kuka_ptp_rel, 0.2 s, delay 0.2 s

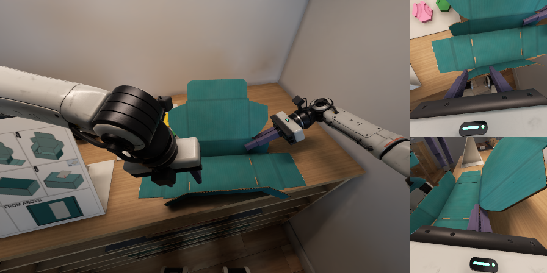R joints 59 41 -68 58 -48 83 -82, 503 -155 43, -19 85 -48, 97 8 -25, 3. L joints 102 31 -98 132 -95 76 106, 334 54 114, 17 -14 -97, 5 -99 15, 65. Torso joints 328. Base. Head 0 49. Camera 148 1 495, 66 0 -75, 0 -100 0

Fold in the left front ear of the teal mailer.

R: PTP_REL {A1 -0.03, A2 0.07, A3 -0.05, A4 0.31, A5 -0.08, A6 -0.22, A7 0.15}
R: GRIP(0.0)
L: PTP_REL {A1 -2.65, A2 -0.14, A3 -1.82, A4 0.65, A5 -1.13, A6 -0.96, A7 0.74}
L: GRIP(7.3)
